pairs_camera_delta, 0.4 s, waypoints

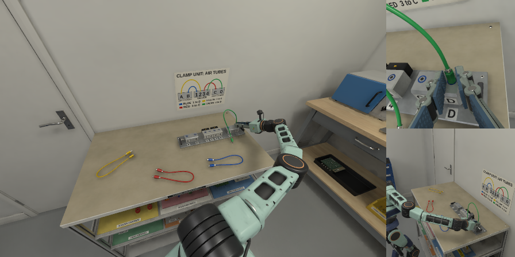R 323 -29 1005, -53 -6 85, 80 -38 47, 20. Base. Head -40 39. Camera 1553, 0 -78 -63

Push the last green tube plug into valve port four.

position x=+3 y=+0 z=-5 rotation rx=-0.1 ry=-0.1 rz=+0.2 grip=+8 | base forward=+0 left=+0 turn_left=+0.0
